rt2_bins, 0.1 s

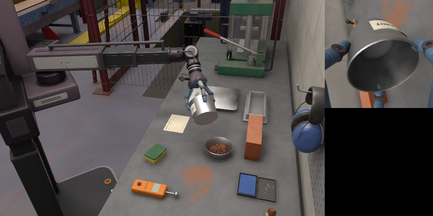R 597 -555 221, -24 -74 -63, 19 59 -78, 102, tips 0 -55 147, 54 32 147, -52 30 147. Camera -17 -1459 926, 35 76 -55, 89 -46 -7

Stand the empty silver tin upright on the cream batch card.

0 127 135 120 140 124 128 98 128 128 128 128 128 128 128 128 128
